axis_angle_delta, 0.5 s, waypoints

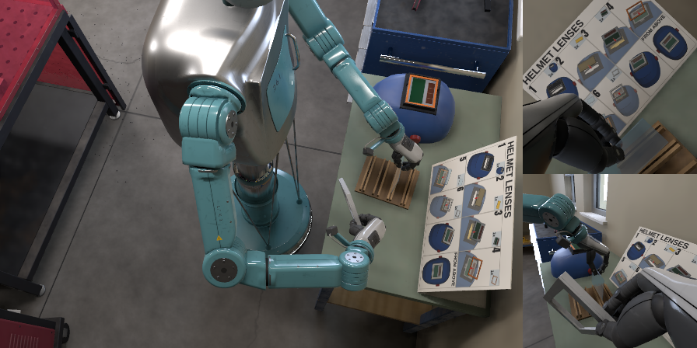R 367 -246 1083, -37 46 -81, 78 62 0, 0, tips 15 40 123, 21 52 125, 4 52 125. L 477 -12 990, 0 0 -100, -99 15 0, 0, tips 15 -40 124, 21 -53 125, 4 -52 125. Base. Camera 275 -651 2244, -15 38 -91, 97 24 -6

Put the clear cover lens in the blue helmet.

right position: 0.0 0.0 0.0; thumb: 0.5 3.5 -2.0; index: -0.3 -2.1 -1.1; middle: 0.0 -1.0 -0.5
left position: 0.0 0.0 0.3; thumb: 0.1 -1.1 -0.4; index: 0.0 0.7 -0.3; middle: 0.0 0.5 -0.3
